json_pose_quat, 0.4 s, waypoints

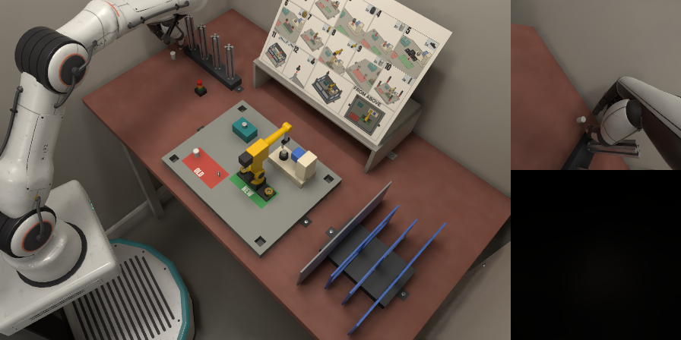R 616 437 59, 23 12 -96, -46 89 0, 12, tips 21 43 176, 22 91 178, 9 62 106, -14 57 94, -31 55 84. Base. Camera 288 -578 956, 28 45 -85, 85 -53 0
{"arm": {"position": [0.616, 0.437, 0.059], "rotation": [0.128, -0.235, 0.963, 0.033], "gripper": 0.012, "thumb": [0.021, 0.043, 0.176], "index": [0.022, 0.091, 0.178], "middle": [0.009, 0.062, 0.106], "ring": [-0.014, 0.057, 0.094], "little": [-0.031, 0.055, 0.084]}, "base": [0.000, 0.000, 0.000]}

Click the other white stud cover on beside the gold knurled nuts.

{"arm": {"position": [0.608, 0.434, 0.024], "index": [0.022, 0.090, 0.178], "little": [-0.030, 0.056, 0.084]}}
